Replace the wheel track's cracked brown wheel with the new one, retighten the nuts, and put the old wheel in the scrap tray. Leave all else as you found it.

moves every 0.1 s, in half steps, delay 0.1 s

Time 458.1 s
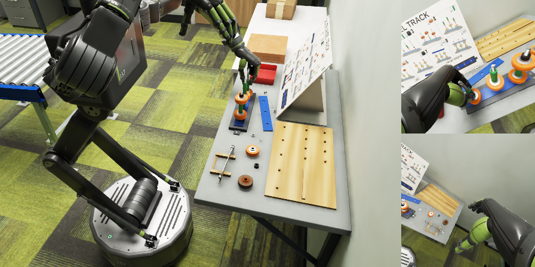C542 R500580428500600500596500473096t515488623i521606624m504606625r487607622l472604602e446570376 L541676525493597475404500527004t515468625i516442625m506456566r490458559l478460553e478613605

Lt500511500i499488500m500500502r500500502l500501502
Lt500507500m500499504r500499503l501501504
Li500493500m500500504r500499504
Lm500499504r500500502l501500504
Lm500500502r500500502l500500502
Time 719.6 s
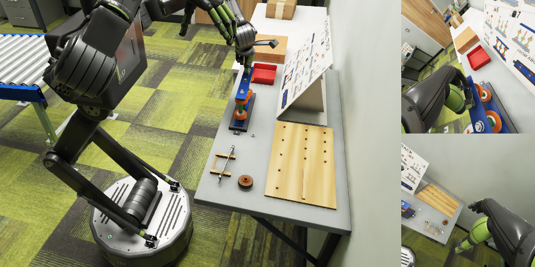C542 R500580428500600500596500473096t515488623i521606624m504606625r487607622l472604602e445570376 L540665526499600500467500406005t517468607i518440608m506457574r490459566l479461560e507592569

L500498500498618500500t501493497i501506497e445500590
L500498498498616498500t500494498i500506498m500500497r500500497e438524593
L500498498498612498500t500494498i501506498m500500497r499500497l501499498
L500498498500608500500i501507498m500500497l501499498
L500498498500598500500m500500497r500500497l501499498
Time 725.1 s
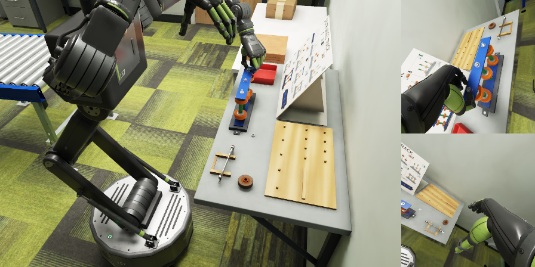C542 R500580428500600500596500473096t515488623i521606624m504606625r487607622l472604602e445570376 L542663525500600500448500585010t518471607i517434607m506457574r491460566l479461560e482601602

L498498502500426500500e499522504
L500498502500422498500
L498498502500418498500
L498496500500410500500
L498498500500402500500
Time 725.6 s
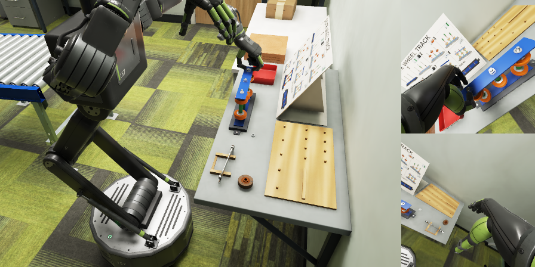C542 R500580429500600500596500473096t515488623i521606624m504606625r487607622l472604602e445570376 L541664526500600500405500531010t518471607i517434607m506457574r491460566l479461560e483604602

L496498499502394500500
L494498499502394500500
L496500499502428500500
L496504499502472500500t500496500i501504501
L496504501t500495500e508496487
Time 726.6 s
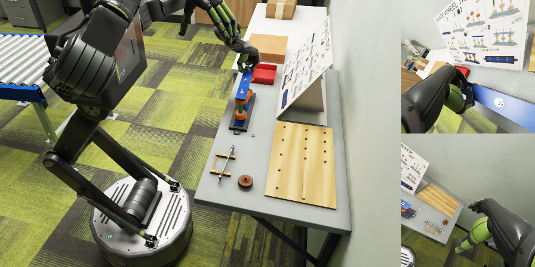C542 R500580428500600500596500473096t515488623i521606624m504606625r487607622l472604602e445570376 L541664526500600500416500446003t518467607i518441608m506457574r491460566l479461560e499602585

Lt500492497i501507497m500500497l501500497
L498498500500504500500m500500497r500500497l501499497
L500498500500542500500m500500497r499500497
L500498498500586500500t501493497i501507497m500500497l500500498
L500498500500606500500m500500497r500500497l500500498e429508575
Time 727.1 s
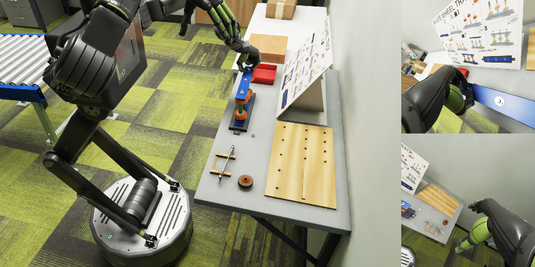C542 R500580428500600500596500473096t515488623i521606624m504606625r487607622l472604602e445570376 L541664526500600500410500457002t517466606i518442607m507457570r490460562l479460556e497603588

L500500498500608500500t501493497m500500497l500500498
L500500498498598500500e444502546
L499500496498586500500m500500497r500499498l500499498
L499498496498580500500
L499498496498578500500
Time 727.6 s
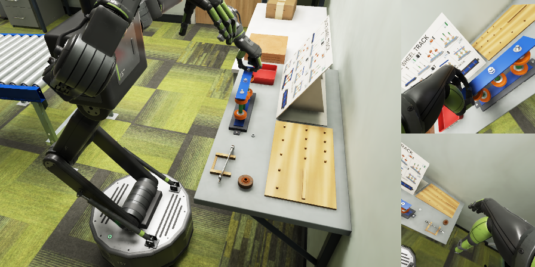C542 R500580429500600500596500473096t515488623i521606624m504606625r487607622l472604602e445570376 L542665526500600501411499546002t518466606i518442607m507457565r490460558l479460553e482604602

L497498495498574500500m500499499r499499499l500499499
L497498495500574498500
L497498495500576498500
L497498495500582500500m500499499r500499499e534526477
L497500495500586500500
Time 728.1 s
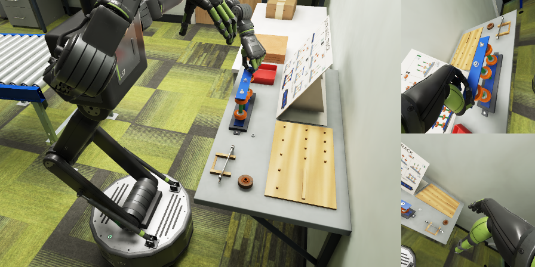C542 R500580429500600500596500473096t515488623i521606624m504606625r487607622l472604602e445570376 L542664525500600500462500592002t518466606i518442607m507456563r490458557l478458551e483605602

L495500495500598500500
L495500495500608500500
L495500495500614500500
L492500497500614500500e566502418
L492500497502616500500e557492412
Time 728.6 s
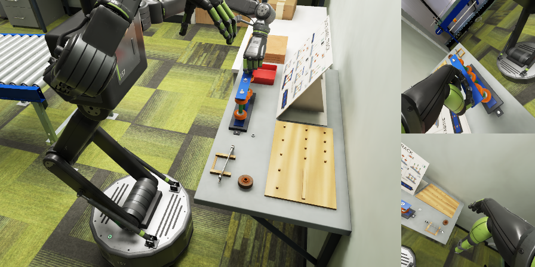C542 R500580429500600500596500473096t515488623i521606624m504606625r487607622l472604602e445570376 L541665525500600499551500586003t518466606i518443607m507455562r490458556l478458551e498611588

L492500499502614498500e550490415
L492500499502614498500e542490420
L492498499502614498500e532480428
L494498499504614499500e523464437
L494498501504604499500t500495497i501504498e514452450
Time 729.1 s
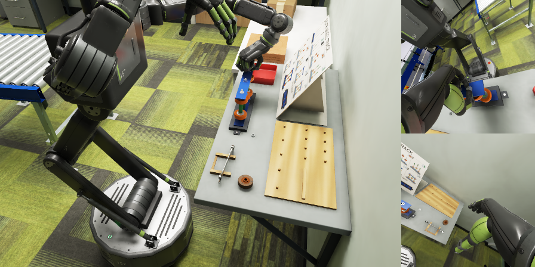C542 R500580428500600500596500473096t515488623i521606624m504606625r487607622l472604602e445570376 L540665524500600498600500498002t519466606i519443607m507455562r490458556l478458551e510608568

L496498501504562499500t499498499i500501499
L498498502502522498500t499501500i500499500
L498498502t498504500i500497499
Lt498506501i499494500m500500501r500500501
Lt498506500i499493500m500501505r500502503l500501504
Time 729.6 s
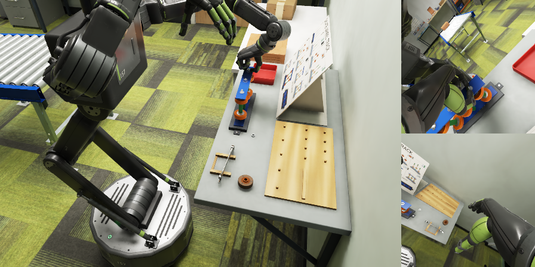C542 R500580428500600500596500473096t515488623i521606624m504606625r487607622l472604602e445570376 L540665524499600499587500451005t520468606i518441607m507455562r490458556l478458551e511601562

Lt498502500i499496501m500501506r500502506l500501503
Lt499499500m500500506r500501504l501502506
L498496500m500500506
L498488500m500501505r500500502l500500503
L498480502m500501504l500500502
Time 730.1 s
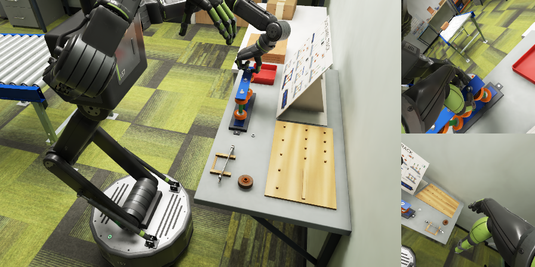C542 R500580428500600500596500473096t515488623i521606624m504606625r487607622l472604602e445570376 L540665525500600500587500451012t517472607i517435608m507456570r490459561l479461557e511601562

L498472502r500500502
L496470499r500500502e499476494
L498480500r500500502l501500501
L498492500r500500502
hold
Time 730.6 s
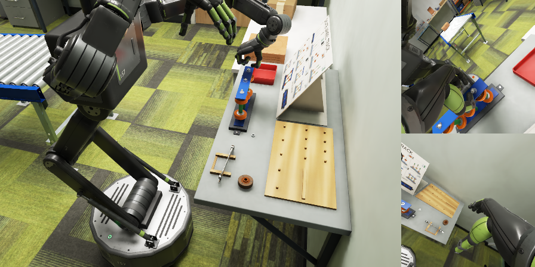C542 R500580428500600500596500473096t515488623i521606624m504606625r487607622l472604602e445570376 L540659525500600500587500451010t517471607i517435608m507457574r490460565l479461559e511597562

hold
L499488459500476500500i500499500
L499478417500452500500
L499478396500442500500e514500437
L499482396500440500500e512502441
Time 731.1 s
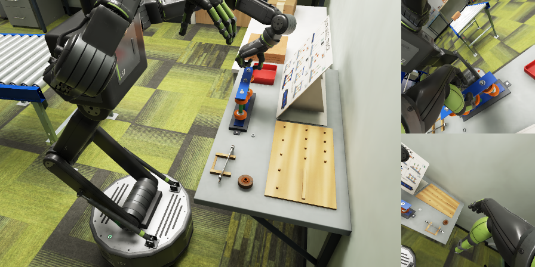C542 R500580428500600500596500473096t515488623i521606624m504606625r487607622l472604602e445570376 L540656513500600500596500472011t517471607i517434608m507457574r490460566l479461560e512598556

L500486399500438500500e509506447
L500492401498436500500e508506453
L502498403498434500500e504504460
L503504405500436500500
L505516406501442506500
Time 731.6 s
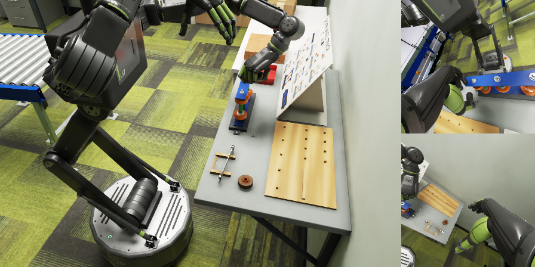C542 R500580428500600500596500473096t515488623i521606624m504606625r487607622l472604602e445570376 L541655486499600500595501530011t517471607i517434608m507457574r490460566l479461560e514598542

L505530410500448512500
L501552433498464510500
L496572461499480506500
L496580485500490502500
L498582500
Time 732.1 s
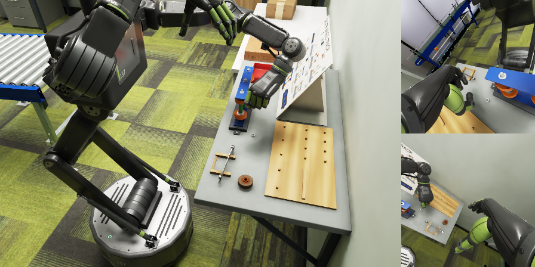C542 R500580428500600500596500473096t515488623i521606624m504606625r487607622l472604602e445570376 L541668468491600500579507561011t517471607i517434608m507457574r490460566l479461560e515608531

L499582506
L499576506
L499548504e494540489
hold
hold
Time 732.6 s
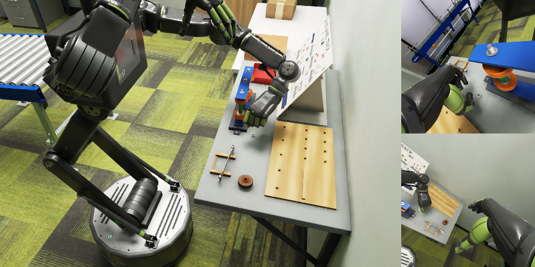C542 R500580428500600500596500473096t515488623i521606624m504606625r487607622l472604602e445570376 L541686468491600500579507561011t517471607i517434608m507457574r490460566l479461560e514621528

hold
hold
hold
L498516502
L495534503502498502500
L495540503
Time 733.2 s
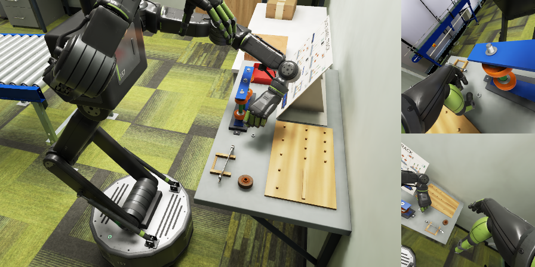C542 R500580428500600500596500473096t515488623i521606624m504606625r487607622l472604602e445570376 L541687468491600500579507561011t517471607i517434608m507457574r490460566l479461560e514622528

L495534503
L496528501
L498522502500498500500
L498512502
hold
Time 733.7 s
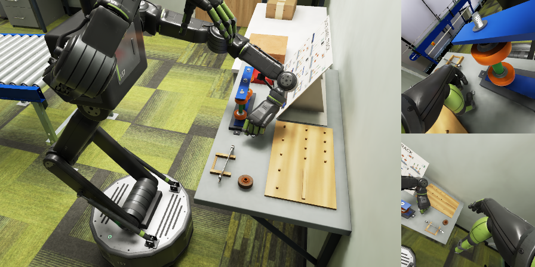C542 R500580428500600500596500473096t515488623i521606624m504606625r487607622l472604602e445570376 L541696469490599501578507562011t517471607i517434608m507457574r490460566l479461560e512628525

hold
hold
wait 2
L499506504500498500500
L501514504500494500500
L500516502
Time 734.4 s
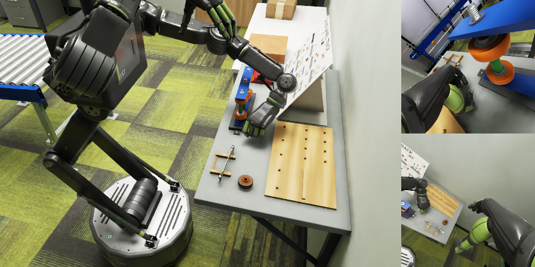C542 R500580428500600500596500473096t515488623i521606624m504606625r487607622l472604602e445570376 L541698469490599501577507563011t517471607i517434608m507457574r490460566l479461560e512629524

L500512500
L498506502
hold
L498498502
hold
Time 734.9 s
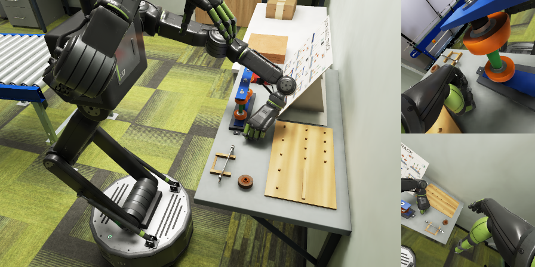C542 R500580428500600500596500473096t515488623i521606624m504606625r487607622l472604602e445570376 L542701469490599501576507565011t517471607i517434608m507457574r490460566l479461560e511631523

hold
Lt500499500
L496498501t500496499i500503499m500500499l500500499
L494500499t500498500i500503500m499500500l500501500
L496502501t501495498i501505498m500500499r500500499l500500499
Lt501490495i502510495m500500497r500500497l500500498
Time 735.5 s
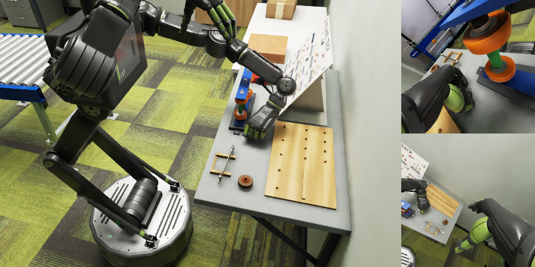C542 R500580428500600500596500473096t515488623i521606624m504606625r487607622l472604602e445570376 L541701469490599501576507565007t517469606i518436607m506457574r490460566l479461559e511631523

L498502502t500500499i500502499m500500501r500500501l500499500
Lt500497499i500505499m500500499r500500499l500500499
Lt499504502i499497503m500500502r500500502l500500501
Lt499504503i499496503
Lt499505503i499495503
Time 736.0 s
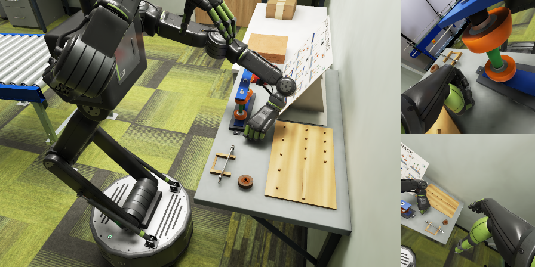C542 R500580428500600500596500473096t515488623i521606624m504606625r487607622l472604602e445570376 L541702468490599501576507565003t518466605i518439607m506457573r490460565l478461559e511632522

L497500504t500505503i500499501
Li500501499
hold
Lt500499501i501506499
Lt500497501
hold
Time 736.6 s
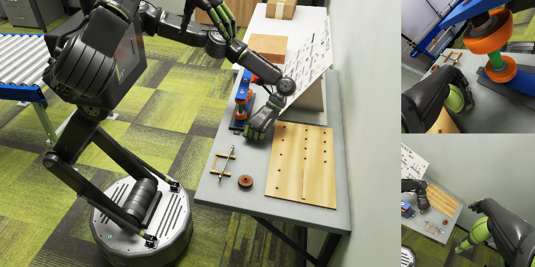C542 R500580428500600500596500473096t515488623i521606624m504606625r487607622l472604602e445570376 L541701468490600501576507565004t518467606i518440608m506457574r490460566l478461559e511631522

Lt500501501i500501500
L496500501t500500499i500502498r500500499
Lt501498498i501505497m500500497r500500497l501500498
Lt501496498i501506497
L497500504i501505498m500500497r500500497l501499497
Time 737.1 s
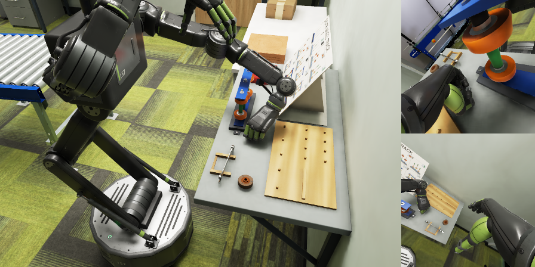C542 R500580428500600500596500473096t515488623i521606624m504606625r487607622l472604602e445570376 L541701468490600501576507565002t518466605i519442607m506457572r490460564l479461558e511631522

Lt501495498i501506498m500500497r500500497
Lt500495498m500500497l500500498
Lm500500497r500500497l500500498
Lm500500497l500500498
hold
L498496502m500500497r500499497l500499498
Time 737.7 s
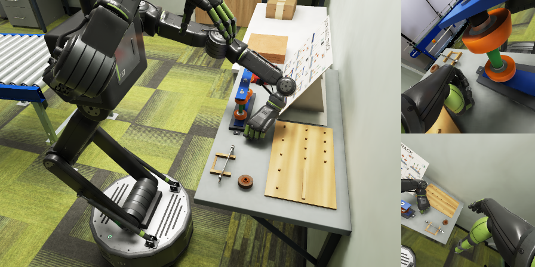C542 R500580428500600500596500473096t515488623i521606624m504606625r487607622l472604602e445570376 L541701469490599500576507565002t518466606i519442608m507457567r490460559l479460554e511631522

L498494502
L495488503
L495482503m500499498r499499499l500499498
L497478504
L498476502
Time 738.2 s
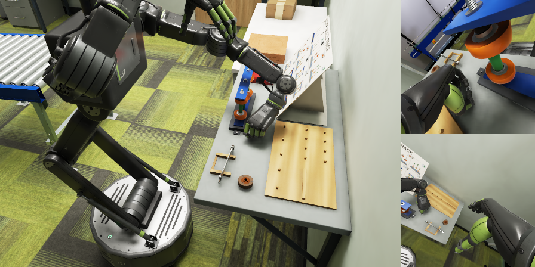C542 R500580428500600500596500473096t515488623i521606624m504606625r487607622l472604602e445570376 L541699469490599501576507565002t517466606i519442608m507456563r490459557l478458551e511630524

L498476500t501495498m500499500r500498499
L498484502
hold
hold
hold
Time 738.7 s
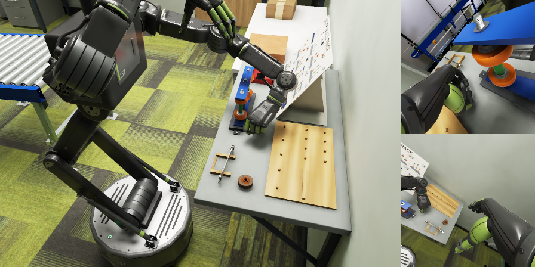C542 R500580428500600500596500473096t515488623i521606624m504606625r487607622l472604602e445570376 L541696469490599501576507565002t518466606i519442608m507455563r490457556l478458550e512628526

L498470502
L496442501
L498430502
L498432502e506460515
L498426502
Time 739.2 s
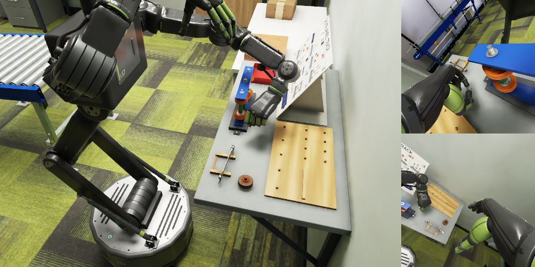C542 R500580428500600500596500473096t515488623i521606624m504606625r487607622l472604602e445570376 L541684469490600501576507565002t518466606i519442608m507455563r490457556l478458550e514623530

L499420504
L498414502
L497414504500498500500
Re502502500 L495424507500488500500e502456525
L494438513500476500500
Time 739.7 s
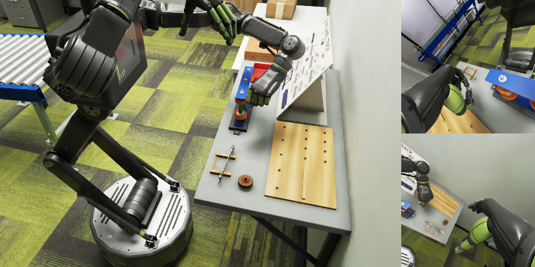C542 R500580428500600500596500473096t515488623i521606624m504606625r487607622l472604602e445570376 L541663469490600500575507566002t518466606i519442608m507455563r490457556l478458550e515612534

L493460519502458500500
L491480519502440500500
L491490521500432500500e482478598
L490494525500430500500
L488494524500428500500
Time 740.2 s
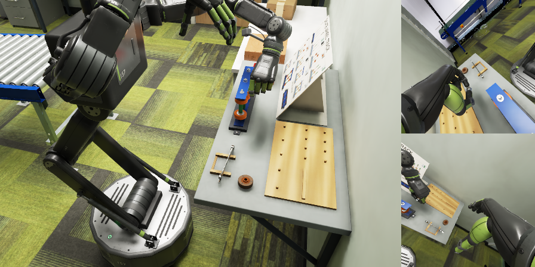C542 R500580428500600500596500473096t515488623i521606624m504606625r487607622l472604602e445570376 L540655474491600497535506593002t518466606i519442608m507455563r490457556l478458550e513604555

L486496522500428500500
L486498524500430498500e468454560
L484498524500432500500e466438545
L484498522500436500500e470432523
L487500518500442500500e475430504
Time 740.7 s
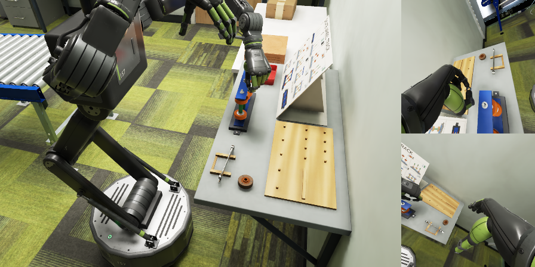C542 R500580428500600500596500473096t515488623i521606624m504606625r487607622l472604602e445570376 L537655480495600493471505596002t518466606i519442608m507455563r490457556l478458550e505592573

L487500516500448502500e478436496
L487502516500450502500e486468502
L487504518502448500500e496508512
L489502518502446500500e503528517
L488504522500444500500e505526509
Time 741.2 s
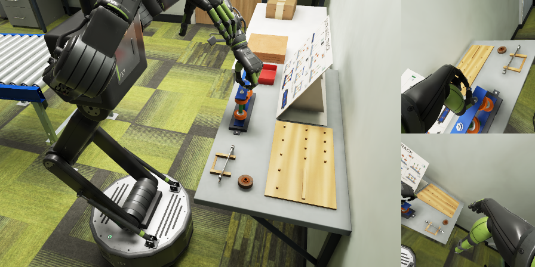C542 R500580428500600500596500473096t515488623i521606624m504606625r487607622l472604602e445570376 L533656485498600492430504571002t518466606i519442608m507455563r490457556l478458550e500582576

L489512520500454500500
L490522514500476500500
L491520507t500493497i501507497
L495512503
L498502502
